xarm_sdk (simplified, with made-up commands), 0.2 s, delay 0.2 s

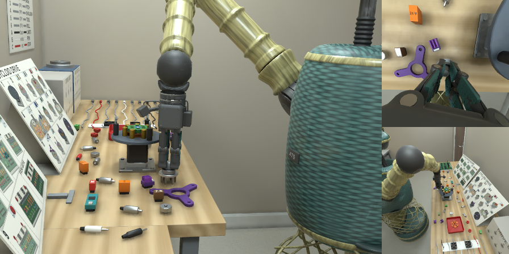R 516 -42 61, 2 0 -100, -29 -96 0, 12. Camera 668 894 375, -21 -95 -23, -98 20 5
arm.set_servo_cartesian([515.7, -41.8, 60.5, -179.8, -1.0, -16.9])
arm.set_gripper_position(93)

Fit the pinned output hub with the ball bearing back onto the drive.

arm.set_servo_cartesian([516.1, -42.5, 65.5, -179.8, -0.9, -16.9])
arm.set_gripper_position(65)
